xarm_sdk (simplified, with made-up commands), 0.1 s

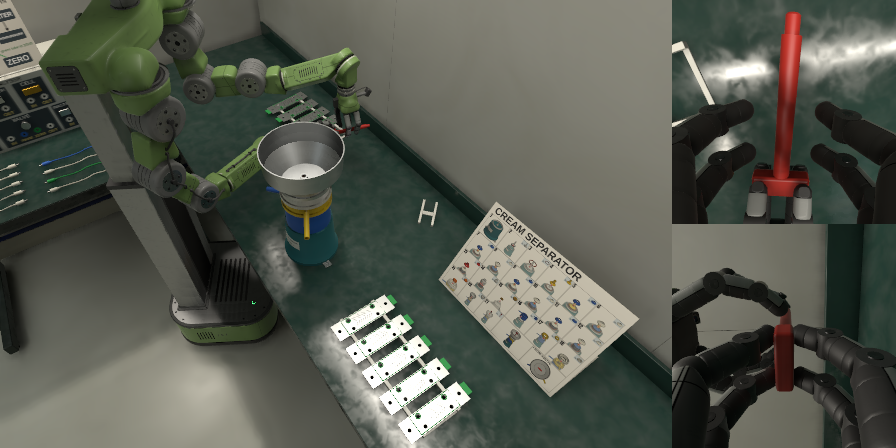R 525 149 936, 95 30 -1, -1 0 -100, 8, tips 19 -12 146, 18 13 146, -18 12 146, -18 -12 146. L 579 165 945, 4 2 -100, 33 -94 -1, 44, tips 19 30 147, 18 -30 147, -18 -30 146, -18 30 147. Base. Camera 495 -1093 1919, 1 64 -77, 100 -5 -2
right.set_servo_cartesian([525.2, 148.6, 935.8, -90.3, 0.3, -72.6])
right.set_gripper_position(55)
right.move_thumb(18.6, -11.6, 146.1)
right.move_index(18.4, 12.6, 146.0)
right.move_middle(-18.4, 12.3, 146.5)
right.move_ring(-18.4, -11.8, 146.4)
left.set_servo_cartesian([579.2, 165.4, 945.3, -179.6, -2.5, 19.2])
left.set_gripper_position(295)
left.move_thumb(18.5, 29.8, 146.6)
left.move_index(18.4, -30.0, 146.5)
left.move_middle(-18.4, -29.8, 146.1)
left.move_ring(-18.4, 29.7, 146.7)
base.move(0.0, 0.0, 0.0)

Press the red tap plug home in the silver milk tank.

right.set_servo_cartesian([525.2, 148.5, 936.0, -90.3, 0.3, -72.6])
right.set_gripper_position(0)
right.move_thumb(18.6, 4.5, 138.7)
right.move_index(18.4, -11.3, 133.8)
right.move_middle(-18.4, -14.3, 133.1)
right.move_ring(-18.4, 12.8, 133.8)
left.set_servo_cartesian([578.2, 164.9, 960.6, -179.6, -2.6, 19.2])
left.set_gripper_position(297)
left.move_thumb(18.5, 30.0, 146.6)
left.move_index(18.4, -30.1, 146.4)
left.move_middle(-18.4, -29.1, 146.0)
left.move_ring(-18.4, 30.1, 146.7)
base.move(-0.1, -0.1, 0.0)
